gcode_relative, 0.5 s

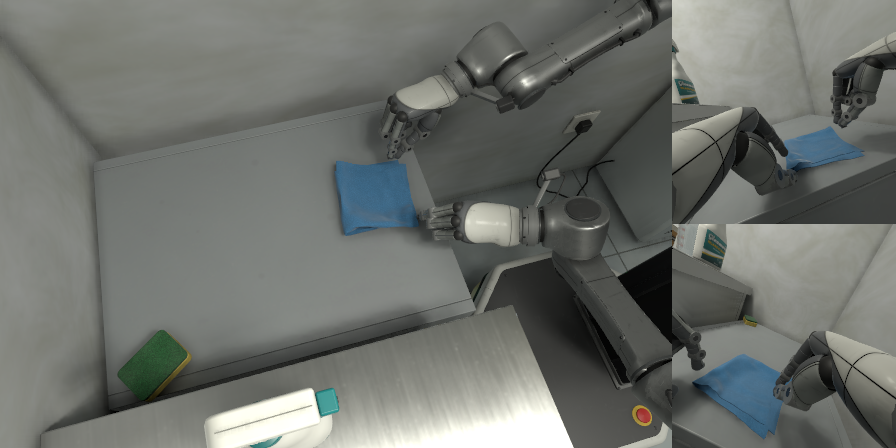R 437 -387 778, 40 24 -88, 91 -1 41, 0, tips 17 43 134, 19 56 136, 7 48 74, -11 45 65. L 405 -256 750, 47 -46 -75, -84 1 -54, 12, tips 15 -30 134, 16 -70 135, 7 -47 80, -11 -43 71. Camera 666 41 1504, -11 -40 -91, -97 26 1

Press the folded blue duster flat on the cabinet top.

T2 G91 G1 X-21.1 Y12.5 Z24.6 A-0.5 B2.5 C-0.5 S12.1
